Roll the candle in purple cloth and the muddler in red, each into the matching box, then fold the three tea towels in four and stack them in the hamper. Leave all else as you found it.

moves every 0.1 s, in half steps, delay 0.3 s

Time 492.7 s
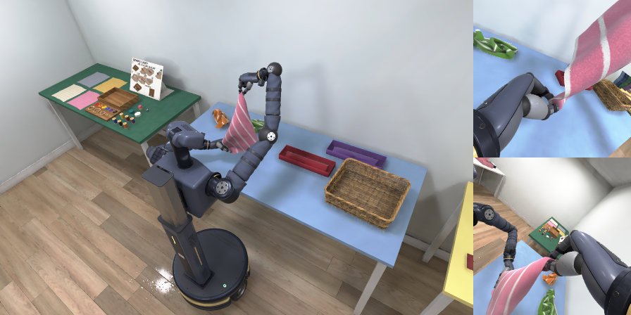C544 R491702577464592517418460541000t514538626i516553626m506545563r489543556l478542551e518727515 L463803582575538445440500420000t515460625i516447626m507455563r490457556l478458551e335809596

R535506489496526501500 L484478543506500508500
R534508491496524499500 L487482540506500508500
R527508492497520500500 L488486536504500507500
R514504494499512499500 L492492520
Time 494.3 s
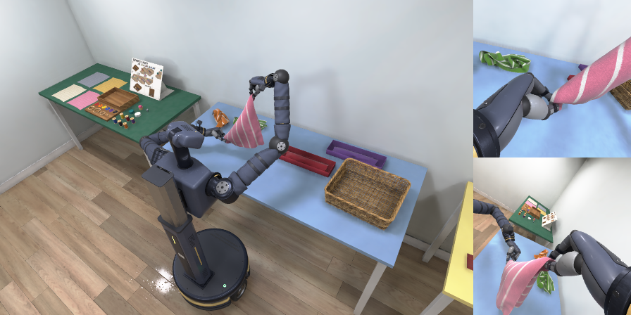C544 R504704573471593524436463567000t514538626i516553626m506545563r489543556l478542551e529732503 L456795598570550449441500420000t515460625i516447626m507455563r490457556l478458551e329791601

hold
hold
hold
hold
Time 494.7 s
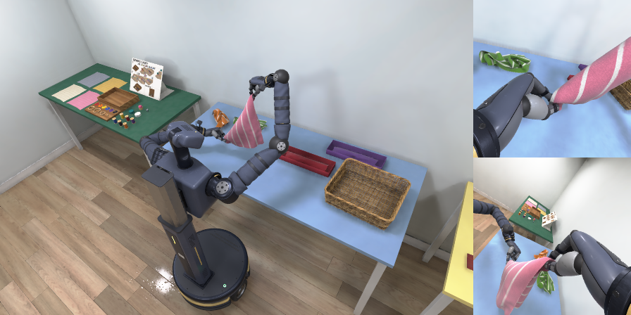C544 R504704573471593524436463567000t514538626i516553626m506545563r489543556l478542551e529732503 L456795598570550449441500420000t515460625i516447626m507455563r490457556l478458551e329791601

hold
hold
hold
hold
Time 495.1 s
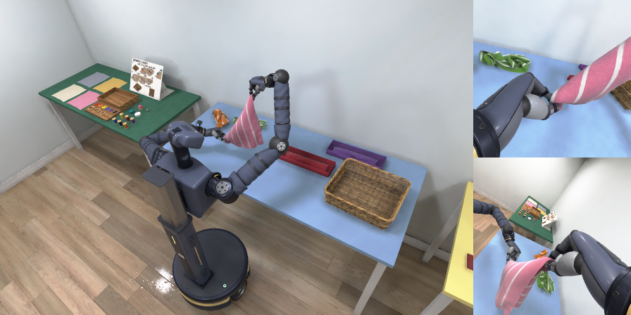C544 R504704573471593524436463567000t514538626i516553626m506545563r489543556l478542551e529732503 L456795598570550449441500420000t515460625i516447626m507455563r490457556l478458551e329791601

hold
hold
hold
hold
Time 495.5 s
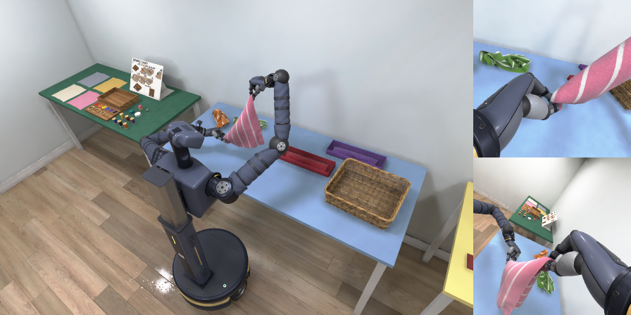C544 R504704573471593524436463567000t514538626i516553626m506545563r489543556l478542551e529732503 L456795598570550449441500420000t515460625i516447626m507455563r490457556l478458551e329791601

hold
hold
hold
hold
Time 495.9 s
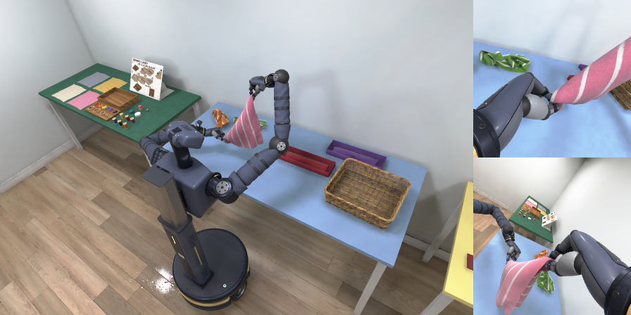C544 R504704573471593524436463567000t514538626i516553626m506545563r489543556l478542551e529732503 L456795598570550449441500420000t515460625i516447626m507455563r490457556l478458551e329791601

hold
hold
hold
R508506497499506501500 L496496510501500501500
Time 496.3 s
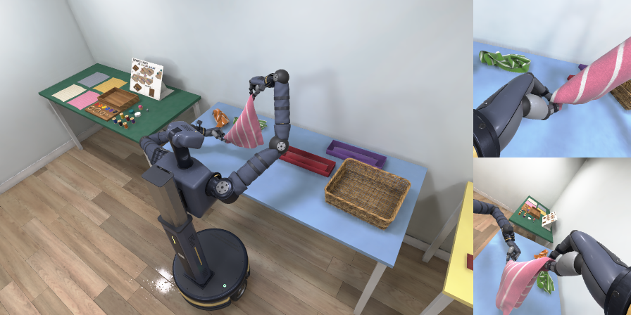C544 R504704573471593524436463567000t514538626i516553626m506545563r489543556l478542551e529732503 L456795598570550449441500420000t515460625i516447626m507455563r490457556l478458551e329791601

R518512495497512503500 L493492521503500506500
R525518497496516504500 L492486528504500507500
R530520498494520503500 L491484530504500507500
R531524499494522503500 L489484534506500508500
R530526498494522503500e519516469 L489484537506500508500
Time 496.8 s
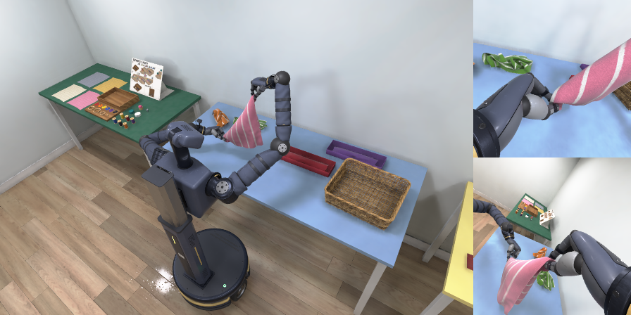C544 R506705572471593524440463571000t514538626i516553626m506545563r489543556l478542551e531734501 L455794601568552449440500420000t515460625i516447626m507455563r490457556l478458551e329789601

R534532499493524504500e521518467 L492482540507500510500
R537534499493524504500e519520469 L495480543507500510500
R538538503493526504500 L497478544507500510500
R538542506493528504500 L498478545507500510500
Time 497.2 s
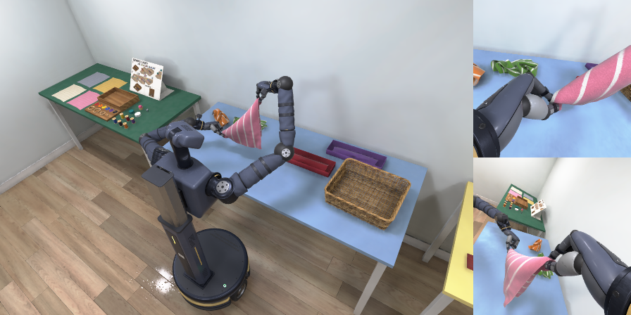C544 R513711572473593524454465582000t514538626i516553626m506545563r489543556l478542551e535737496 L452791609565558452441500420000t515460625i516447626m507455563r490457556l478458551e329787602

R538546506493528504500 L501476548510500510500
R540548508493528507500 L505476549511500508500
R543552510495528509500 L508476549511498508500
R543558513495528509500 L509476551513498507500
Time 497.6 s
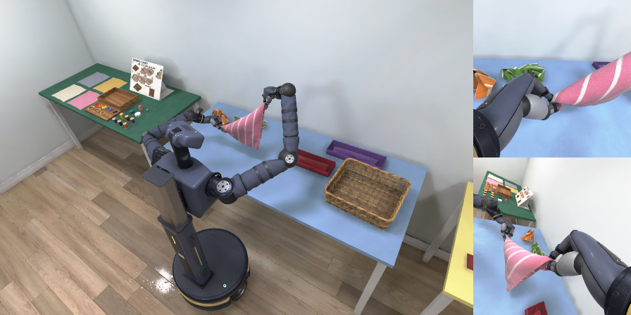C544 R521720573474593525472468591000t514538626i516553626m506545563r489543556l478542551e539742490 L452787618560566455440500420000t515460625i516447626m507455563r490457556l478458551e333785605

R543564516495528509500 L510474554513500507500e529486516
R541564518495528509500 L511474552513500507500
R539562520495528509500 L514474549513498507500
R536560521496528510500 L516476546511498505500
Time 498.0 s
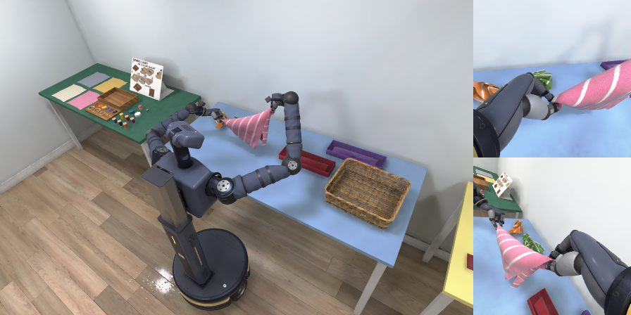C544 R530732575474593526494472596000t513538626i516553626m506545563r489543556l478542551e542749484 L453782630557573461441504420000t515460625i516447626m507455563r490457556l478458551e340784609

R534558522497526509500e505520486 L516478544513498504500
R532558525497522509500e504518490 L518478539513498504500
R529552525497520509500 L518478536510498504500
R529550525497520509500 L516480535510498504500
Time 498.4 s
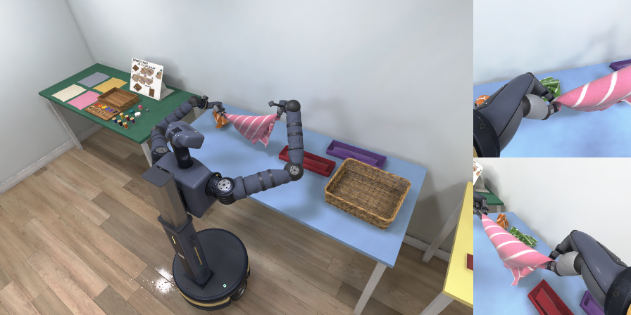C544 R538745580473592528516475596000t513539626i516553626m506545563r489543556l478542551e544755480 L456777640553578468441508420000t515460625i516447626m507455563r490457556l478458551e348781612

R527548526499520507500 L516484532510498504500
R523546525499518507500 L518482528509498503500
R520542522500516506500 L516484527509498503500
R520538522500514506500 L515486522509500503500
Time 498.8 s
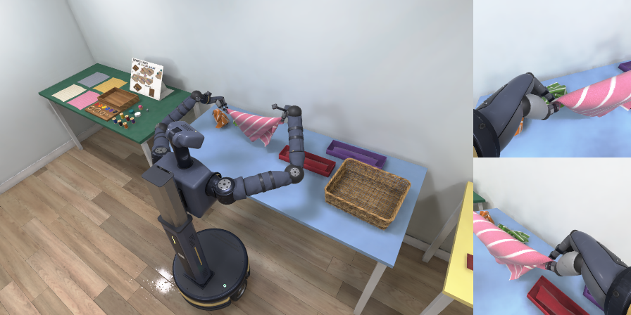C544 R545757585471591530532479592000t513539626i516553626m506545563r489543556l478542551e544759480 L460773649551582475441512420000t515460625i516447626m507455563r490457556l478458551e355778615

R516534521500512506500 L515488520507500501500
R513528518499512504500 L513490515507498501500
R507516510 L507494510
hold
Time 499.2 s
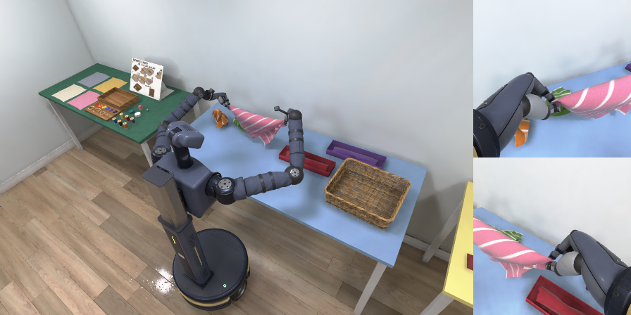C544 R549765590470589534543481588000t513539626i516553626m506545563r489543556l478542551e544763481 L464770654549585480441516421000t515460625i516447626m507455563r490457556l478458551e362775616

L497498500500500500500
hold
hold
L500500500
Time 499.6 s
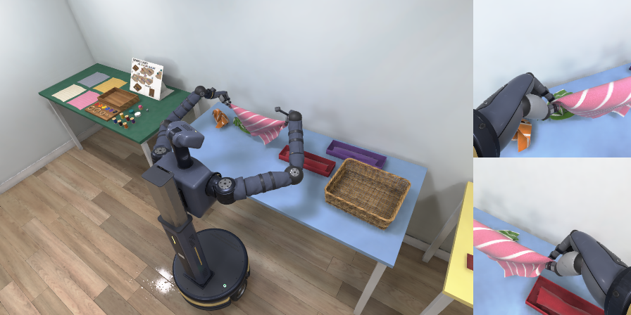C544 R551769592471589534547482586000t513539626i516553626m506545563r489543556l478542551e544764482 L465769656549585483442517421000t515460625i516447626m507455563r490457556l478458551e364774616

hold
hold
hold
hold
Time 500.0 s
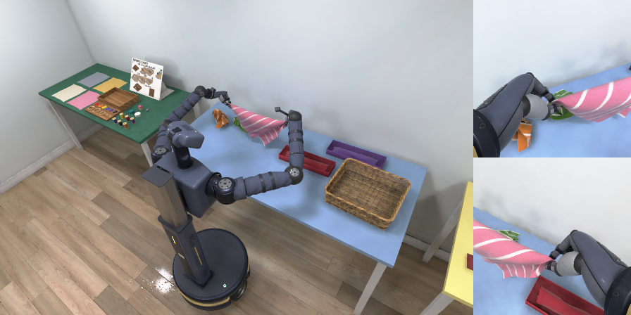C544 R551769592471589534547482586000t513539626i516553626m506545563r489543556l478542551e544764482 L465769656549585483441517421000t515460625i516447626m507455563r490457556l478458551e364774616

hold
hold
hold
hold
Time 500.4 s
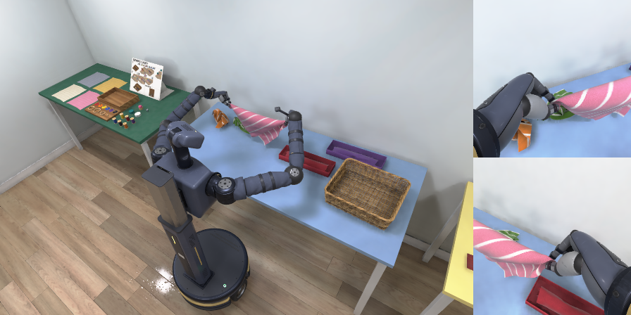C544 R551768592471589534547482586000t513539626i516553626m506545563r489543556l478542551e544764482 L465769656549585483441517421000t515460625i516447626m507455563r490457556l478458551e364774616

hold
hold
hold
hold
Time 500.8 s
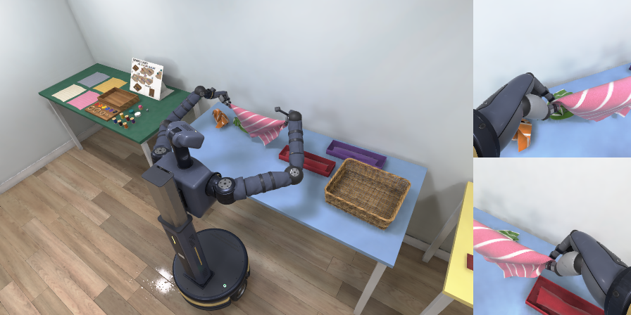C544 R551768592471589534547482586000t513539626i516553626m506545563r489543556l478542551e544764482 L465769656549585483441517421000t515460625i516447626m507455563r490457556l478458551e364774616

hold
hold
hold
hold
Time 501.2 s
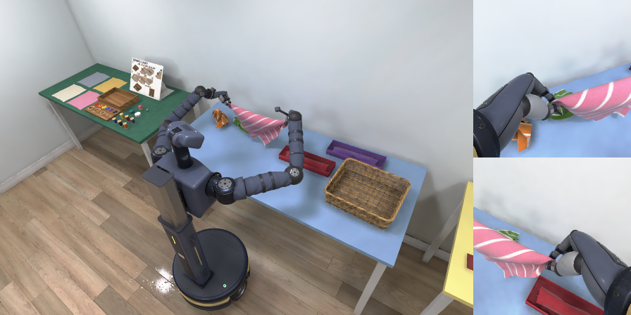C544 R551768592471589534547482586000t513539626i516553626m506545563r489543556l478542551e544764482 L465769656549585483441517421000t515460625i516447626m507455563r490457556l478458551e364774616

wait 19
R496510499 L496510496
R491522495500500503500 L490522493
R487530490 L487530490
R486532489 L486532489
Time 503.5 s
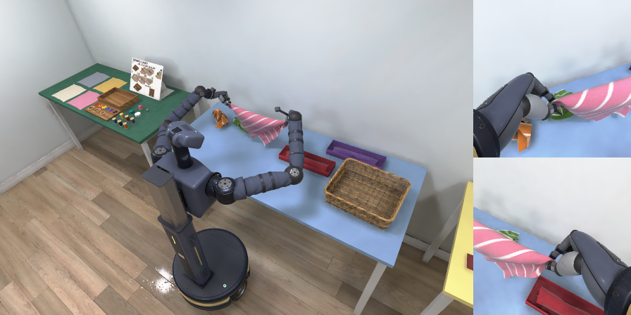C544 R551769592471589534547482586000t513539626i516553626m506545563r489543556l478542551e544764482 L465769656549585483441517421000t515460625i516447626m507455563r490457556l478458551e364774616

R484536488e504510476 L484534485
R486538486 L483536483
R484538482497500500500 L483540483499502501500
R480540481 L483540481497502503500e467510491
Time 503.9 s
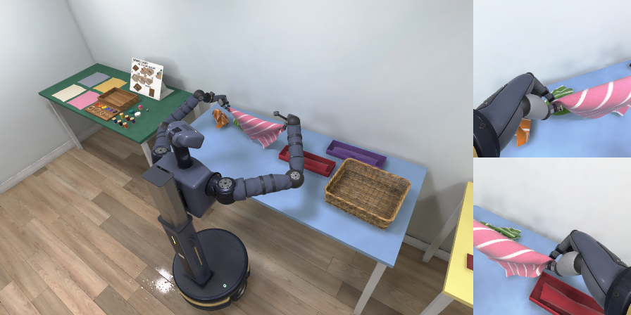C544 R548775590470589534547483586000t513539626i516553626m506545563r489543556l478542551e545767479 L462775654549585483442517421000t515460625i516447626m507455563r490457556l478458551e360777616

R478542479497502500500 L480542478497500503500
R480542478497502500500 L477542475497500503500
R478544474496500501500 L478544474497500503500
R477546472496500501500 L477546472497500503500
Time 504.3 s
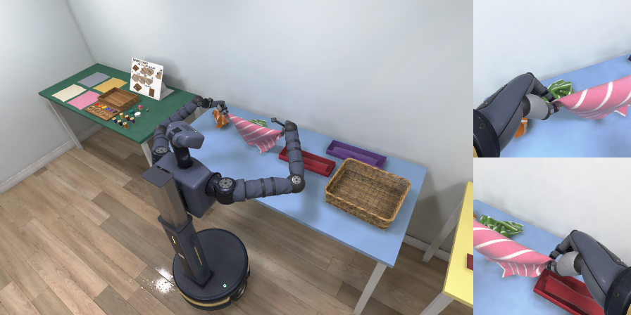C544 R544784587470589533548484586000t513539626i516553626m506545563r489543556l478542551e545770474 L458784650548586482441516421000t515460625i516447626m507455563r490457556l478458551e353781614

R475548471496502501500 L475548471497500503500
R475546468 L475546468499500504500
R474546467497502500500 L475546468499500504500
R475546465494500500500 L475546465497500503500
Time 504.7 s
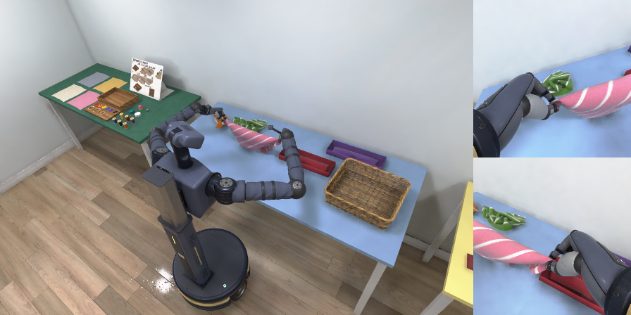C544 R539794581470590531549486586000t513539626i516553626m506545563r489543556l478542551e545773467 L453794644546586480441513420000t515460625i516447626m507455563r490457556l478458551e345784611

R475546465494500500500e497504469 L475546465497500503500
R472544465496502501500e496500466 L474544464497500503500
R471544464496502501500 L474544464497500503500
R472542462 L474542464499500504500
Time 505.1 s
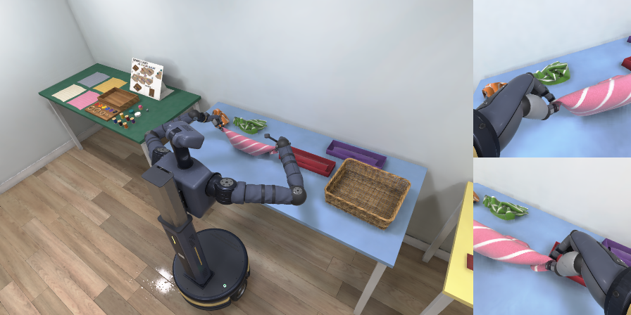C544 R534804574470591529550489586000t513539626i516553626m506545563r489543556l478542551e545776460 L448804637544587479441511420000t515460625i516447626m507455563r490457556l478458551e337786607

R474540464497500500500 L474540464499500504500
R474540464496502501500 L474540464497500503500
R474538464494502500500 L475538465497502503500
R475536465 L475534465497502503500
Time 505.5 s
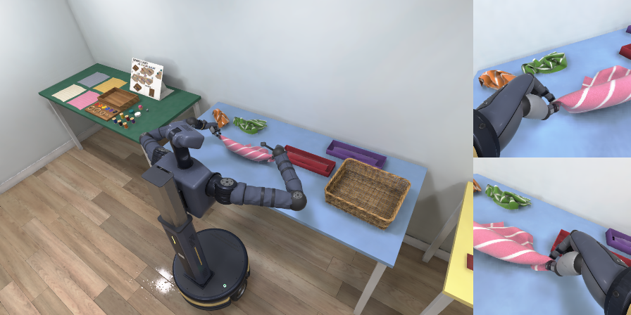C544 R528813566470591527551491586000t513539626i516553626m506545563r489543556l478542551e544776453 L442813629542588478441509420000t515460625i516447626m507455563r490457556l478458551e330786603

R477532467497500500500 L475532468497500503500
R475530468496502501500 L475530468
R477528469494502500500 L477528469499500504500
R478526471494500500500 L478526471499500507500
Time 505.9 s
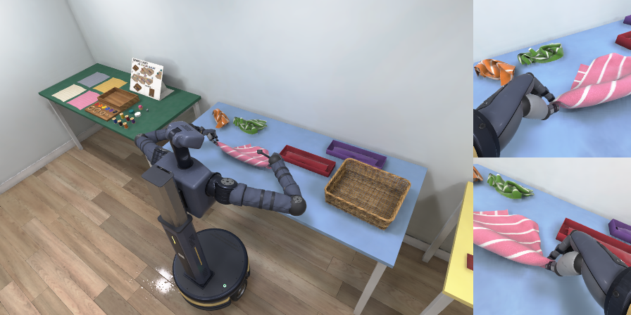C544 R522821558470592525552494585000t513539626i516553626m506545563r489543556l478542551e542778447 L436821622540589477440506420000t515460625i516447626m507455563r490457556l478458551e323784599

R481522474494500500500 L482522472497500506500
R480520475494500500500 L482520472497500506500
R481516476494500500500 L483516475497500506500
R484514479494500500500 L485514480499500504500
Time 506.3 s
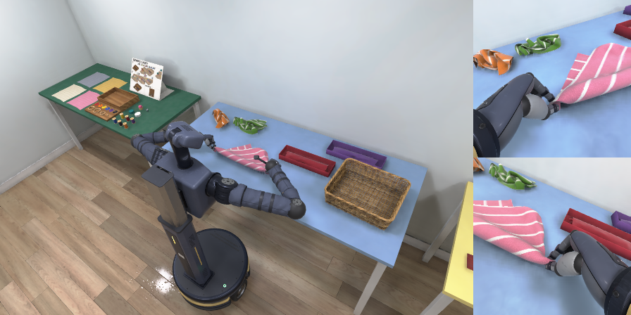C544 R517827552470593522552497585000t513539626i516553626m506545563r489543556l478542551e541778443 L431827615537590476440503420000t515460625i516447626m507455563r490457556l478458551e319782596

R493508487 L491508489
hold
R500500500 L500500500499500501500
hold
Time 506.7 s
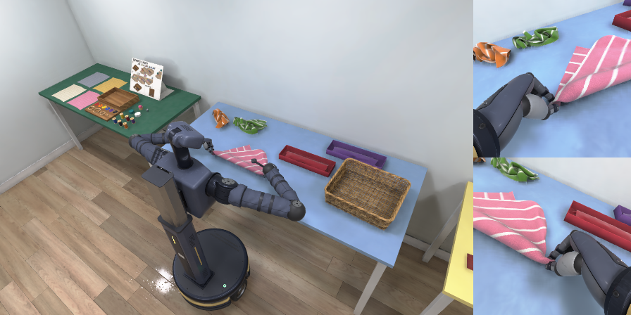C544 R514831547470594518553500585000t513539626i516553626m506545563r489543556l478542551e540778440 L428831610534590475440500420000t515460625i516447626m507455563r490457556l478458551e317781594

hold
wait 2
R491500489 L491500489
R484500476 L483500478
R480498466 L475500468503500500500
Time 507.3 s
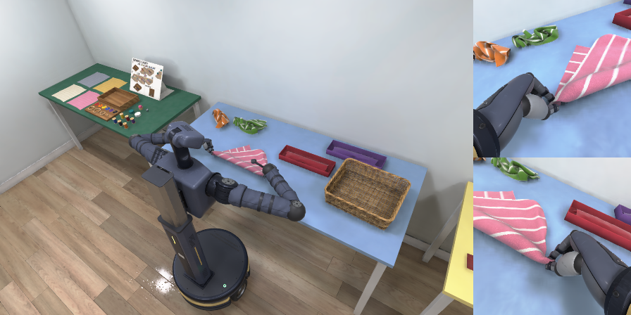C544 R514831547470594518553500585000t513539626i516553626m506545563r489543556l478542551e540778440 L428831610534590474440499420000t515460625i516447626m507455563r490457556l478458551e316781594

R479498464499498499500 L474498467
R478500468 L475500471
R481502474 L480500475
R490500485 L487500485
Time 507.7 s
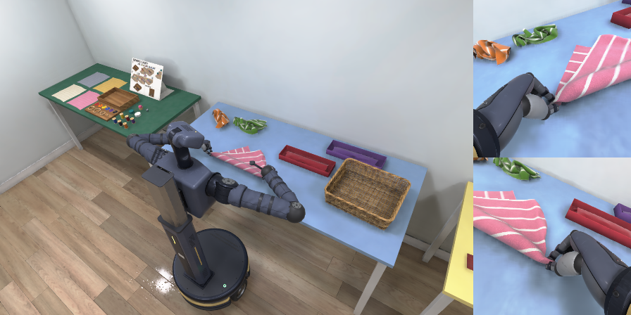C544 R511831543470594518553500585000t513539626i516553626m506545563r489543556l478542551e539777437 L425831606534591475440500420000t515460625i516447626m507455563r490457556l478458551e314777592

R497500494
hold
hold
hold
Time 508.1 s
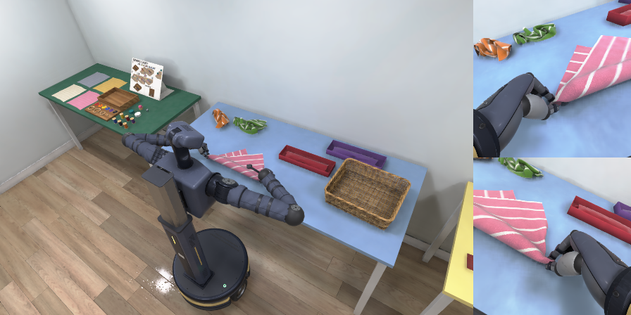C544 R507831537471594518552500585000t513539626i516553626m506545563r489543556l478542551e537775432 L420831601534591475441500420000t515460625i516447626m507455563r490457556l478458551e310772589

hold
R501498499
Rt503510496i501491497m500500502r500500501l501499501
R503496497t503495499i500506500m500500506r501497503l501497503
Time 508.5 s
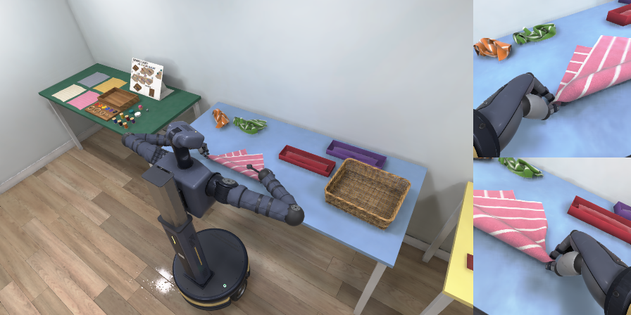C544 R507831537471594517552500586000t513539626i516553626m506545563r489543556l478542551e537775432 L420831601534591475440500420000t515460625i516447626m507455563r490457556l478458551e310772589

R503496497t502484499i498521501m500498508r500498506l501498507
R503496497t502481499i499522499m500500506r500499508l500499504 L500500500
R503498497t500486500m500501504l500500502
R501498499i500505499m500500502r500500504l500500502
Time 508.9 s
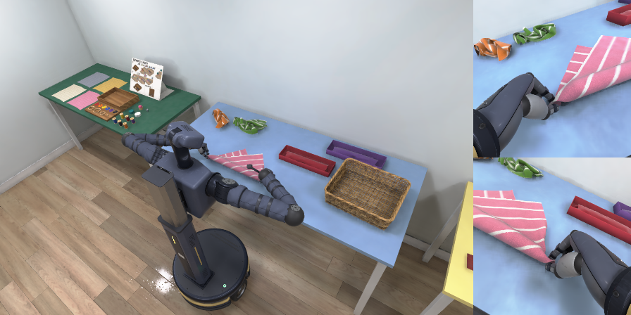C544 R508830537471594517552500586000t514536625i516555626m506544567r490541558l479540553e537775432 L420831601534591475440500420000t515460625i516447626m507455563r490457556l478458551e310772589

Rm500499503
hold
Rm500500501l501500501
R501496501
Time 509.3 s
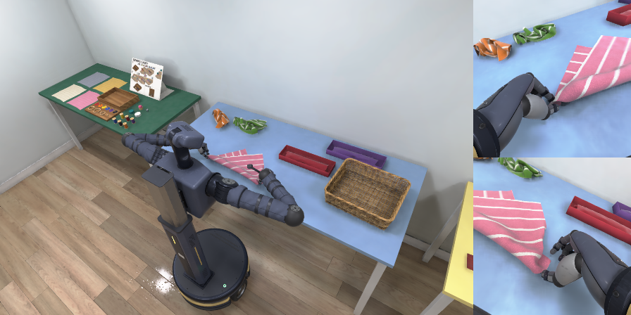C544 R508830536471594517552500586025t515520625i515574625m506544573r490540565l478540558e536774431 L420831601534591475440500420000t515460625i516447626m507455563r490457556l478458551e310772589

R507478501500502497500
R514458505497504494500l500500501
R514448511496504493500
R516448518496504493500
R515462528496506493500
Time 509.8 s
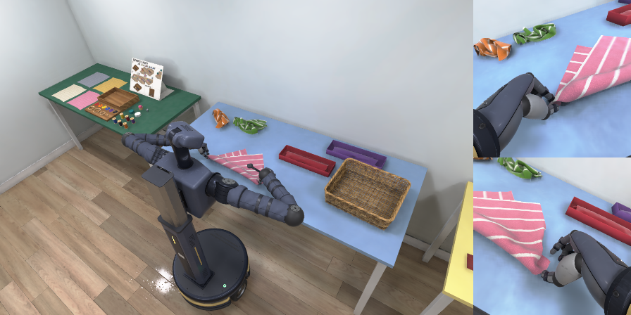C544 R509828537472594517552500585025t515519625i515574625m506543574r490540566l479539559e536774431 L420831601534591475440500420000t515460625i516447626m507455563r490457556l478458551e310772589

R512480537496506493500e520504558
R504492551494506492500e524514579
R498494565493506490500e525520601
R492496581493508490500
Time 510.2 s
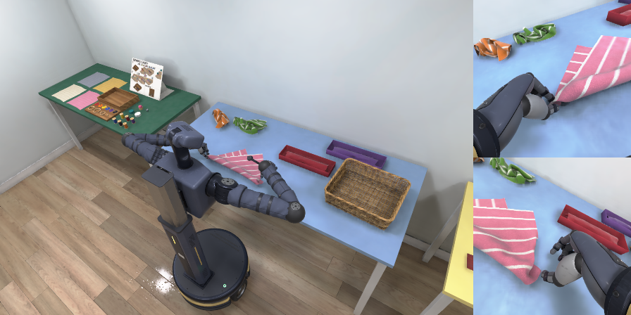C544 R512818540477596515555500583025t515519625i515574625m506543574r490540566l479539560e539774436 L420831601534591475440500420000t515460625i516447626m507455563r490457556l478458551e310772589

R489496589493508490500
R485498596493508490500
R482498597494508489500
R483498592496506490500
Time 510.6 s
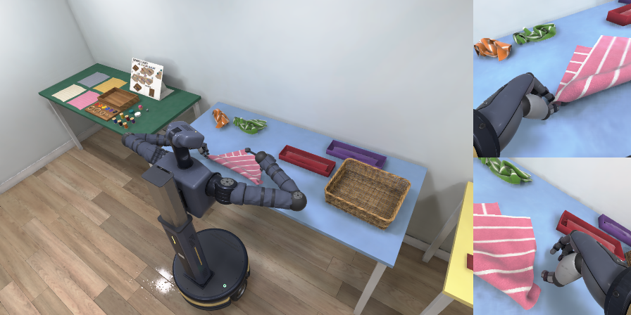C544 R513816553484598511559501580025t515519625i515574625m506543574r490540566l479539560e544777456 L420831601534591475441500420000t515460625i516447626m507455563r490457556l478458551e310772589

R486500584496506490500e478494604
R490508574494506492500
R491516567494506492500
R493524560494506494500
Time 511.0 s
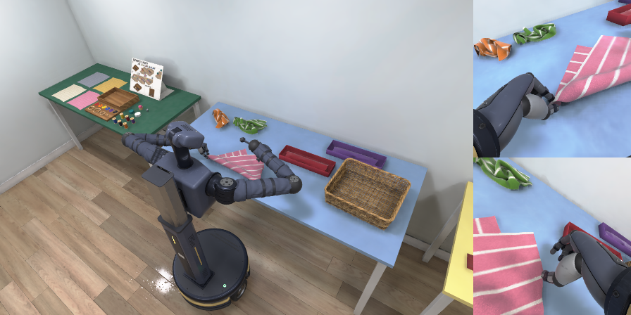C544 R510816574491599507564500577025t515519625i515574625m506543574r490540566l479539560e543780484 L420831601534591475441500420000t515460625i516447626m507455563r490457556l478458551e310772589

R493530554494506494500
R494532544496504493500
R494528535497502494500
R496516521
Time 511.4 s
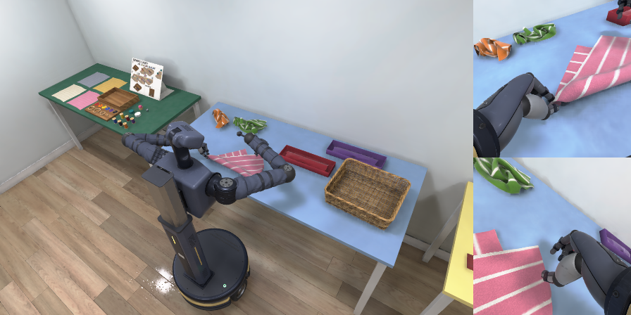C544 R508819589496600502567501574025t515519625i515574625m506543574r490540566l479539560e537780501 L420831601534591475440500420000t515460625i516447626m507455563r490457556l478458551e310772589

hold
hold
R501498499
hold
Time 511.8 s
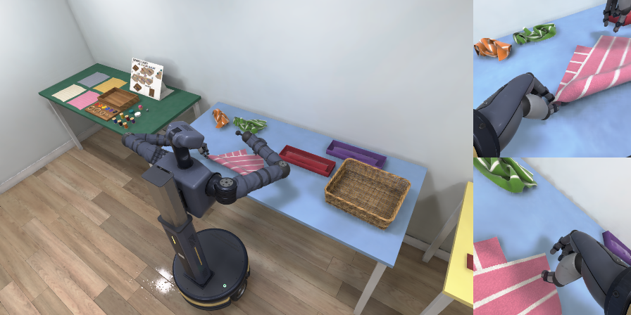C544 R507825596500600499569501573025t515519625i515574625m506543574r490540566l479539560e533782509 L420831601534591475440500420000t515460625i516447626m507455563r490457556l478458551e310772589

hold
R500510500500502500500
R499522499
R497530497
R499532499
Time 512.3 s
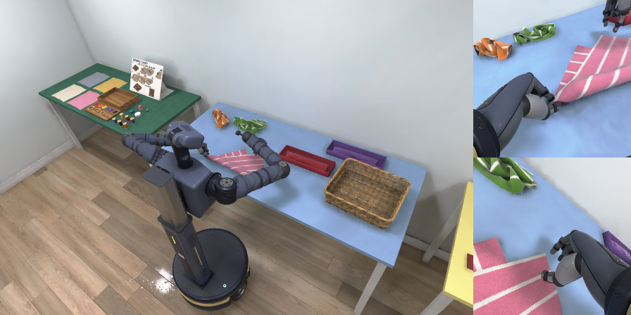C544 R507825596500600499569501573025t515519625i515574625m506543574r490540566l479539560e533782509 L420831601534591475440500420000t515460625i516447626m507455563r490457556l478458551e310772589

R499530499
R499524499
R499514499e500498500
Re501496499
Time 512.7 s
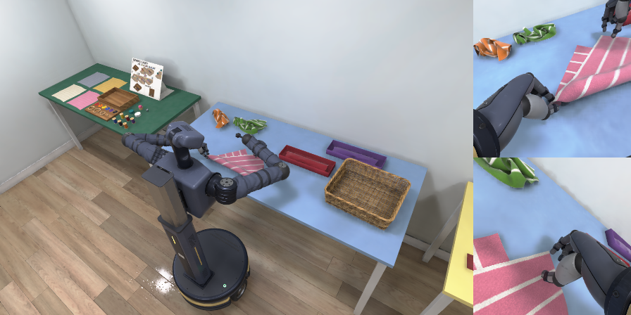C544 R507830596500600499569501572025t515519625i515574625m506543574r490540566l479539560e532785509 L420831601534591475440500420000t515460625i516447626m507455563r490457556l478458551e310772589

R500500500
hold
hold
R500502500
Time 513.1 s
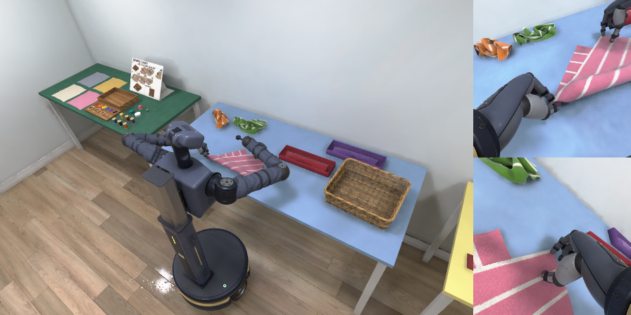C544 R507834596500600500569501572025t515519625i515574625m506543574r490540566l479539560e532786509 L420831601534591475440500420000t515460625i516447626m507455563r490457556l478458551e310772589

R500504500
hold
R500506500
R500508500
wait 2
Rt501506500i500495500
hold
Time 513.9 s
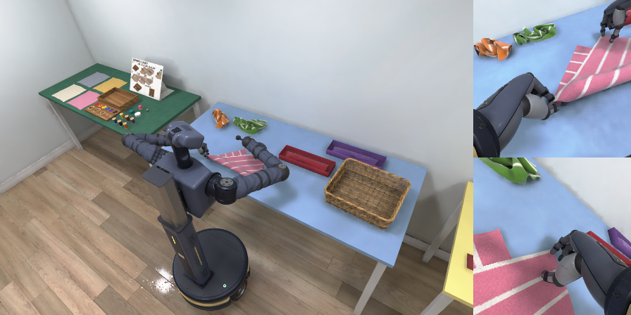C544 R507834596500600500569500572025t515519625i515574625m506543574r490540566l479539560e532786509 L420831601534591475440500420000t515460625i516447626m507455563r490457556l478458551e310772589

Rt500506500i500495500
Rt500505500i500495500
Rt500505500i500495500
Rt500506500i500495500
Rt500506500i500494500
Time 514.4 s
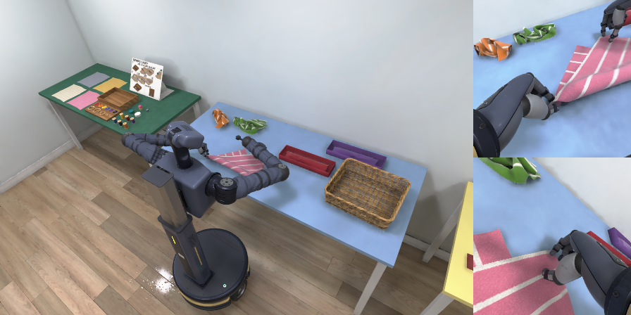C544 R507834596500600500569500572018t515524625i515570625m506543574r490540566l479539560e532786509 L420831601534591475440500420000t515460625i516447626m507455563r490457556l478458551e310772589

Rt500506500i500494500
Rt500506500i500494500
Rt500507500i501494500
Rt500507499i501494500
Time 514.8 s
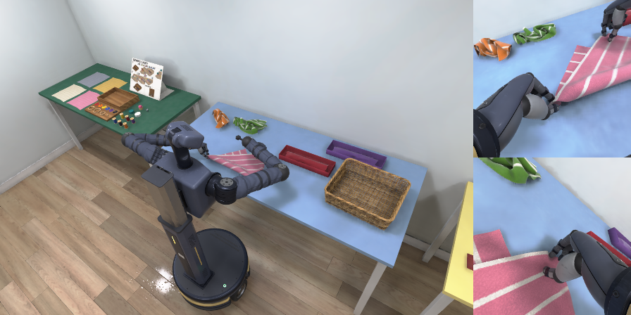C544 R506834596500600500569500572010t515529625i515564626m506543574r490540566l479539560e532786509 L420831601534591475440500420000t515460625i516447626m507455563r490457556l478458551e310772589

Rt500507499i501494500
Rt500507499i501493499
Ri501493499
R500510497t500505500i501494499
